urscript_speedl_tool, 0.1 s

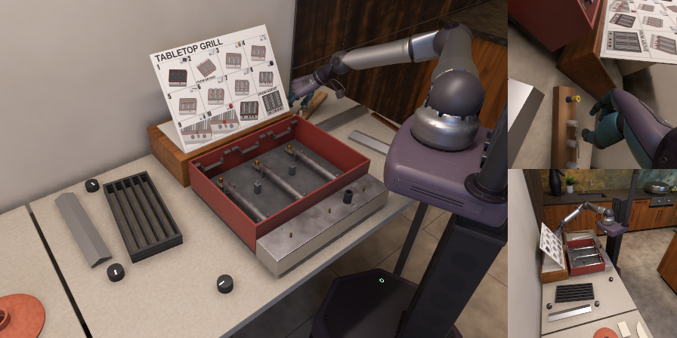R 171 761 1320, -14 88 45, -95 0 -31, 17, tips 15 24 124, 15 69 125, 6 44 74, -10 40 66, -21 39 59. Base. Camera 833, 0 64 77, 100 -1 0

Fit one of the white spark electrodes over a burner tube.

speedl(in_tool([0.008, -0.015, -0.004, -0.25, 0.00, -0.48]), a=5)
rq_move(214)
set_thumb([-0.004, 0.017, -0.001])
set_index([0.000, 0.000, 0.000])
set_middle([0.000, 0.000, 0.000])
set_ring([0.000, 0.000, 0.000])
set_little([0.000, 0.000, 0.000])
set_base([0.000, 0.000, 0.00])
